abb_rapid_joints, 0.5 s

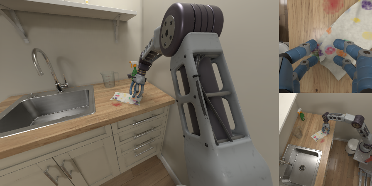R joints 2 31 82 20 74 -22, 909 57 972, -8 33 -94, 97 23 0, 30, tips 18 -23 147, 18 23 147, -18 24 146, -18 -24 146. Torso joints 294. Base. Head -14 28. Camera 332 167 1295, 86 -22 -47, -25 -97 0
MoveAbsJ [2.4,31.1,81.7,19.9,73.8,-22.3], vmax, fine, tool0;
g_MoveTo 29.7;
Set_thumb [18.4,-22.8,146.7];
Set_index [18.4,22.9,146.5];
Set_middle [-18.4,23.7,146.4];
Set_ring [-18.4,-23.7,146.4];
Set_torso [293.9];
Set_base [0.0,0.0,0.0];
Set_head [-14.3,27.9];

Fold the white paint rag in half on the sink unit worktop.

MoveAbsJ [2.1,32.3,78.6,19.5,76.6,-23.0], vmax, fine, tool0;
Set_thumb [18.4,-22.9,146.7];
Set_index [18.4,22.7,147.0];
Set_middle [-18.4,23.4,146.4];
Set_ring [-18.4,-23.7,146.1];
Set_base [0.0,0.2,0.0];
Set_head [-14.4,27.9];
